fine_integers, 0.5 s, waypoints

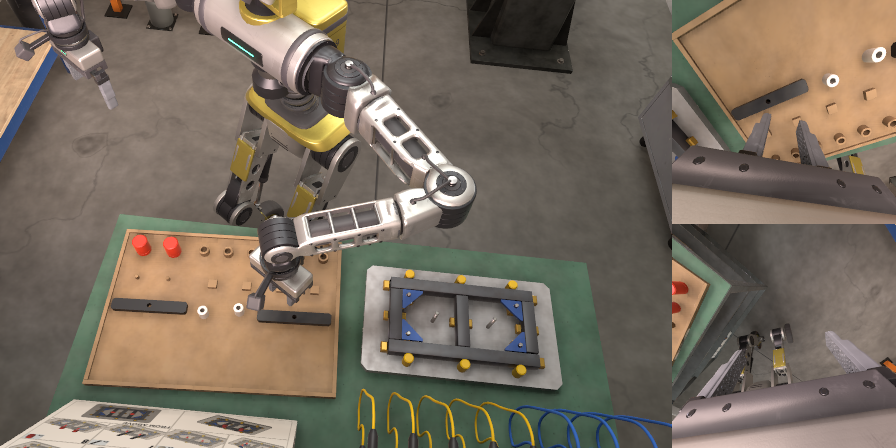R 343 -212 226, 0 0 -100, 0 -100 0, 110. L 368 357 97, -1 0 -100, 4 -100 0, 37. Base. Camera 639 666 1032, -42 -31 -85, -66 75 6
34281,-21247,22611,31411,2,20,11000,36758,35735,9748,31369,670,-90,3652,0,0,0

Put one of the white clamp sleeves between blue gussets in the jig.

34293,-21259,22604,31421,2,7,11000,43372,29478,7792,31316,1750,6,3651,-2,6,1
